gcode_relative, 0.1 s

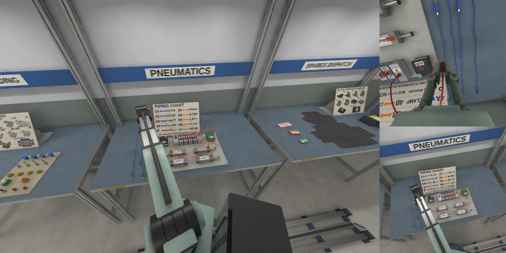R 468 -497 164, -1 5 -100, 97 24 0, 10. Base. Camera -23 88 852, 20 -74 -65, -96 -27 0

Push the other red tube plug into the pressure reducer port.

G91 G1 X-6.5 Y-6.9 Z5.5 A-2.8 B-1.4 C5.6 S0.0
